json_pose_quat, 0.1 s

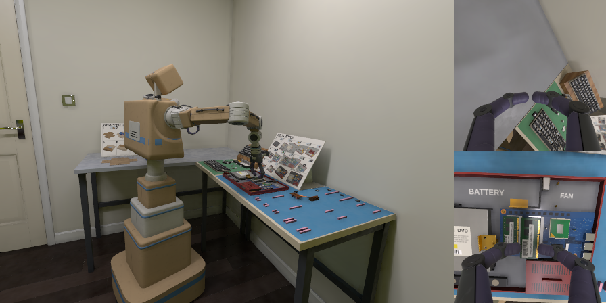R 387 -483 44, 15 -2 -99, -27 -96 -2, 24, tips 0 -22 130, 0 19 131. L 493 312 209, 62 -17 -77, 51 -66 55, 4, tips 0 11 130, 0 -10 131. Base. Camera -486 -1211 400, 65 74 -19, 76 -65 4
{"right": {"position": [0.387, -0.483, 0.044], "rotation": [0.001, 0.988, -0.136, 0.074], "gripper": 0.024, "thumb": [0.000, -0.022, 0.130], "index": [0.000, 0.019, 0.131]}, "left": {"position": [0.493, 0.312, 0.209], "rotation": [0.208, 0.870, 0.357, 0.269], "gripper": 0.004, "thumb": [0.000, 0.011, 0.130], "index": [0.000, -0.010, 0.131]}, "base": [0.000, 0.000, 0.000]}

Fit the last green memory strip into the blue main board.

{"right": {"position": [0.387, -0.482, 0.039], "rotation": [0.002, 0.988, -0.136, 0.074], "gripper": 0.009, "thumb": [0.000, -0.017, 0.128], "index": [0.000, 0.012, 0.128]}, "left": {"index": [0.000, -0.011, 0.131]}}
